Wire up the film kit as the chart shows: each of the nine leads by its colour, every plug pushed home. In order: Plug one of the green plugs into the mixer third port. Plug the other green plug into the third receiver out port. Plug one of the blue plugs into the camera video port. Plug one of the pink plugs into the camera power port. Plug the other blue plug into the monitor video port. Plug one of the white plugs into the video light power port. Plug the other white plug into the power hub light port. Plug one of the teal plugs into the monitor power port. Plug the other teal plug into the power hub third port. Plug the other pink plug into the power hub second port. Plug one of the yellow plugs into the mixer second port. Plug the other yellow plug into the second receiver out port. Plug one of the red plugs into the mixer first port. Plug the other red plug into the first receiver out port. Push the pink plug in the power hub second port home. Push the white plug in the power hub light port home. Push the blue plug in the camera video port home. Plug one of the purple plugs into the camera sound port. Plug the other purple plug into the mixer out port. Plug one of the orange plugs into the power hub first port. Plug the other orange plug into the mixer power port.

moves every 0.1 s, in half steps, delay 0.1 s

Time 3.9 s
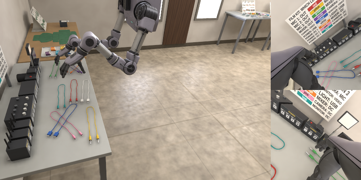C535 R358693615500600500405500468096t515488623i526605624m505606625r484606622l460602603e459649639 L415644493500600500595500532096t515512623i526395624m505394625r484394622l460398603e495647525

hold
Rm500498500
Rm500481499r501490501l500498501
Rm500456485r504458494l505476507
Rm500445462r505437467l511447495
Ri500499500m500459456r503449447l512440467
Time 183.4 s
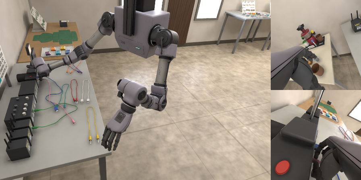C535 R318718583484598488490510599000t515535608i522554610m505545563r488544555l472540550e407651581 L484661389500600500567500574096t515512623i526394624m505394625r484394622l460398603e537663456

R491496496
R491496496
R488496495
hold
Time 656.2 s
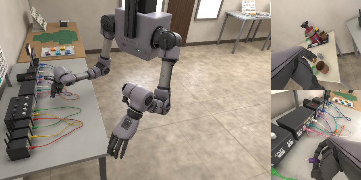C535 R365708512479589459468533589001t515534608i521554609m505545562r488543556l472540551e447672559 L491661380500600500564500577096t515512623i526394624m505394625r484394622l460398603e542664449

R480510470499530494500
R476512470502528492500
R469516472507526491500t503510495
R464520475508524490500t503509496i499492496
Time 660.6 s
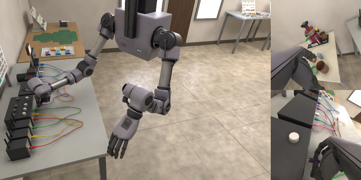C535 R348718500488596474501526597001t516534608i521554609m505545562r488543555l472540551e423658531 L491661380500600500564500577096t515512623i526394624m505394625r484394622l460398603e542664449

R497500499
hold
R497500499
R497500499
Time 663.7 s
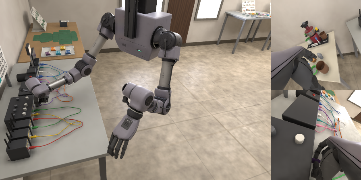C535 R346718500488596474501526597000t515535608i522554610m505545562r488543556l472540551e421656529 L491661380500600500564500577096t515512623i526394624m505394625r484394622l460398603e542664449

R492496498
R491496496
hold
hold
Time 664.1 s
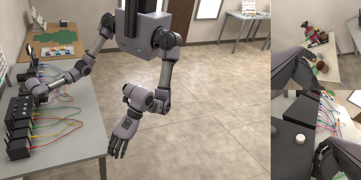C535 R346718499488596475501526597000t515535608i522554610m505545562r488543556l472540551e420655529 L491661380500600500564500577096t515512623i526394624m505394625r484394622l460398603e542664449

R494496497
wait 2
R492496498
R489496497
R487494498
hold
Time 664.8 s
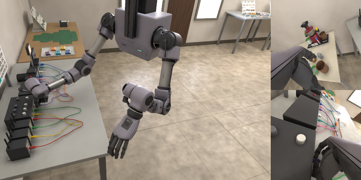C535 R345718500488596475501526597000t514536608i522554610m505545562r488543556l472540551e420655529 L491661380500600500564500577096t515512623i526394624m505394625r484394622l460398603e542664449

R489494497
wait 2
R488494495
R486494496
hold
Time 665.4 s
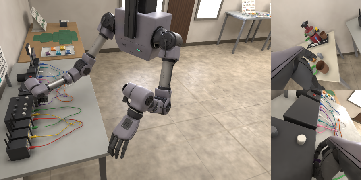C535 R345718499488596475501526597000t514536608i522554610m505545562r488543556l472540551e420655528 L491661380500600500564500577096t515512623i526394624m505394625r484394622l460398603e542664449

R486492496
hold
hold
R485494495
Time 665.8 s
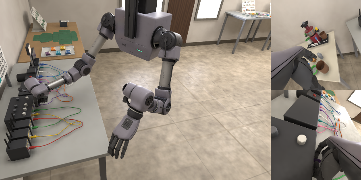C535 R345718499488596475501526597000t514536608i522554610m505545562r488543556l472540551e419654528 L491661380500600500564500577096t515512623i526394624m505394625r484394622l460398603e542664449

R484496496
R484496496
R486496496
hold
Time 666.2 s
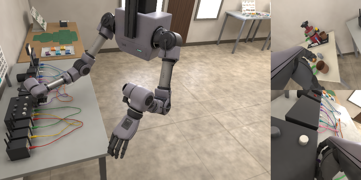C535 R344718499488596474501526597000t514536608i522554610m505545562r488543556l472540551e419654528 L491661380500600500564500577096t515512623i526394624m505394625r484394622l460398603e542664449

hold
R487494494
R485494495
R484494493
Rt508516491i499482487
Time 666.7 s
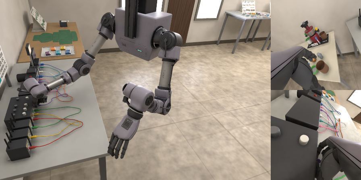C535 R344718499488596475501526597000t513536607i522555610m505545562r488543556l472540551e418653527 L491661380500600500564500577096t515512623i526394624m505394625r484394622l460398603e542664449

R484494493
hold
hold
hold
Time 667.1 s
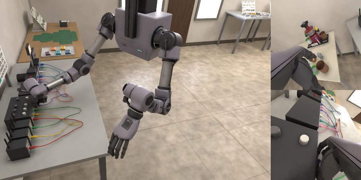C535 R344718499488596475501526597000t514536607i522554610m505545562r488543556l472540551e418653527 L491661380500600500564500577096t515512623i526394624m505394625r484394622l460398603e542664449

R486494496
R490494499
R494494501
R497496502
R500498504
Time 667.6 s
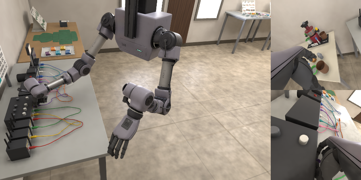C535 R344718499488596474501526597000t515535608i522554610m505545562r488543556l472540551e419654528 L491661380500600500564500577096t515512623i526394624m505394625r484394622l460398603e542664449

R503498505
hold
R500500504
hold
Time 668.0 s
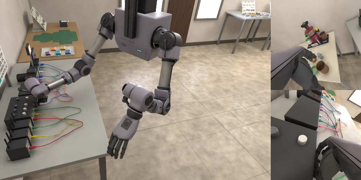C535 R344718499488596474501526597000t516535608i521554610m505545562r488543556l472540551e420655529 L491661380500600500564500577096t515512623i526394624m505394625r484394622l460398603e542664449

R500500504500500500500
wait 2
Rt503510496i499491494
Rt500501500i500499500
Rt500499500i500501500
hold
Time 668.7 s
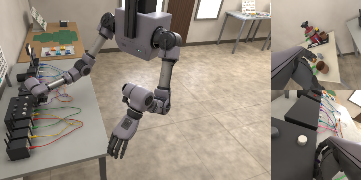C535 R344718500488596474501526597002t515533609i522555610m505545562r488543556l472540551e420655529 L491661380500600500564500577096t515512623i526394624m505394625r484394622l460398603e542664449

Rt501500499i500501499
Rt501500499i500501499
Rt501496499i501506500m500500501
Rt501495499i501507500m500499505r500498504l500499504
Rt500495500m500499506r500499505
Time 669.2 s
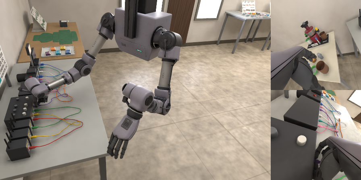C535 R345718500488596474501526597007t516530608i522559609m505545563r488543556l472540551e420655529 L491661380500600500564500577096t515512623i526394624m505394625r484394622l460398603e542664449

Rt499499501m500500506r500499505l500499504
Rt499502501m500500506r500499505l500499504
Rt500503500m500499505r500499504l500499504
Rm500499504r500499504l500499504
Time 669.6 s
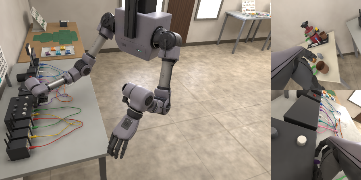C535 R344718500488596474501526597010t515528609i522563609m505544571r489541563l473539556e420655529 L491661380500600500564500577096t515512623i526394624m505394625r484394622l460398603e542664449

Rl500499502
Rt500501500
hold
hold
R507490500t500498500i500502500
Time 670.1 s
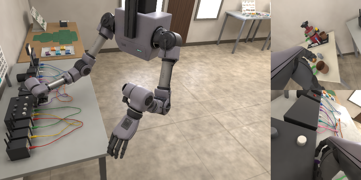C535 R344718500488596474501526597008t515530608i522563609m505543574r489540566l473538559e420655529 L491661380500600500564500577096t515512623i526394624m505394625r484394622l460398603e542664449

R514478504
R519458505i500502500
R521442504500498500500
R519452509495486503500
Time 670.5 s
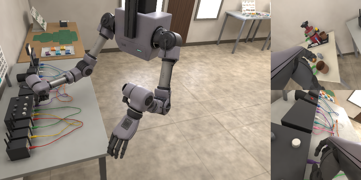C535 R348709501487596474500526596011t515528608i523565609m505543574r489540566l473538559e423658533 L491661380500600500564500577096t515512623i526394624m505394625r484394622l460398603e542664449

R519476517490474506500
R517488525490468506500
R510490524493464504500
R502492522497464502500
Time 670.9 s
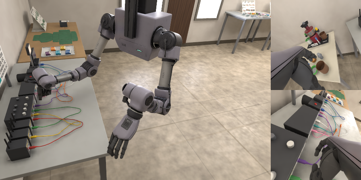C535 R351705505490593465478532592011t515528608i523565609m505543574r489540566l473538559e428664544 L491661380500600500564500577096t515512623i526394624m505394625r484394622l460398603e542664449

R501496525498464501500
R499498526499464503500
R499498526501462502500
R498498524503464501500
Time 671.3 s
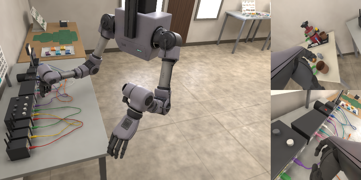C535 R352704510499593463453532582011t515528608i523565609m505543574r489540566l473538559e429666555 L491661380500600500564500577096t515512623i526394624m505394625r484394622l460398603e542664449

R497498523504464500500
R497496523504464500500
R497498523504464500500
R497498523506464499500
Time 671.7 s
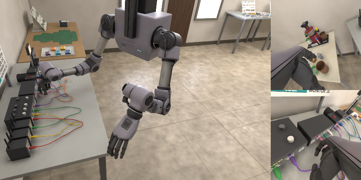C535 R351704515509594468432529567011t515528608i523565609m505543574r489540566l473538559e428666564 L491661380500600500564500577096t515512623i526394624m505394625r484394622l460398603e542664449

R496498521508464498500
R498498520508466498500
R499498522508466498500
R499496522510464497500
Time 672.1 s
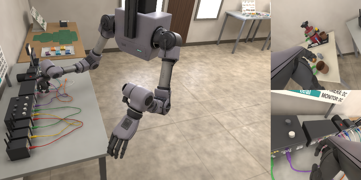C535 R351704520518596477417527549011t515528608i523565609m505543574r489540566l473538559e426664571 L491661380500600500564500577096t515512623i526394624m505394625r484394622l460398603e542664449

R497496523510466497500
R498494520511466496500
R500494521513466495500
R502496520512468493500
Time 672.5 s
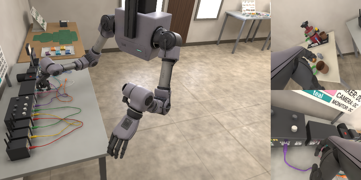C535 R351703525524596490408526530011t515528608i523565609m505543574r489540566l473538559e425662575 L491661380500600500564500577096t515512623i526394624m505394625r484394622l460398603e542664449

R502496520510468494500
R503494521510466494500
R503494524512466493500
R502494522513466495500
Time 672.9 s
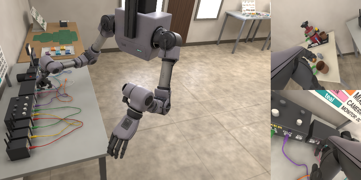C535 R352701531530595507405530506011t515528608i523565609m505543574r489540566l473538559e422659581 L491661380500600500564500577096t515512623i526394624m505394625r484394622l460398603e542664449

R500496523511466496500
R500496523510466494500
R500494523510466494500
R500494521510466494500
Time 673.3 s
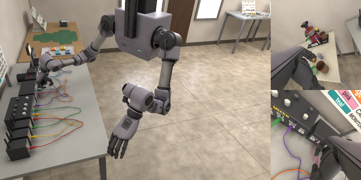C535 R352700536530593523407534484011t515528608i523565609m505543574r489540566l473538559e420657585 L491661380500600500564500577096t515512623i526394624m505394625r484394622l460398603e542664449

R503496521509466492500
R505496520509466492500
R506498522512466493500
R505498520512466493500
